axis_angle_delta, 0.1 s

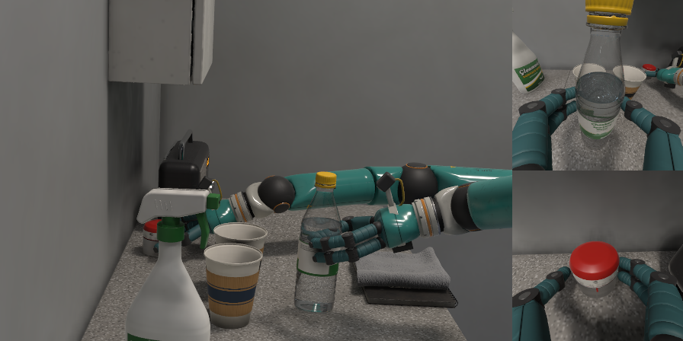R 921 -192 29, 91 5 -41, 5 -100 -1, 67, tips 0 -48 146, 12 35 147, -12 37 147. L 649 90 134, 94 -10 -32, -10 -99 0, 54, tips 0 37 145, 12 -33 146, -12 -34 147. Camera 783 1168 503, -2 -97 -24, -100 1 5

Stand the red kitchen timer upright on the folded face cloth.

right position: 0.0 0.0 0.0; gripper: 5.7; thumb: 0.0 0.9 -0.1; index: 0.0 -0.6 -0.2; middle: 0.0 -0.7 -0.1
left position: 0.0 0.0 0.1; gripper: 3.9; thumb: 0.0 -1.0 -0.2; index: 0.0 0.7 -0.2; middle: 0.0 0.8 -0.1
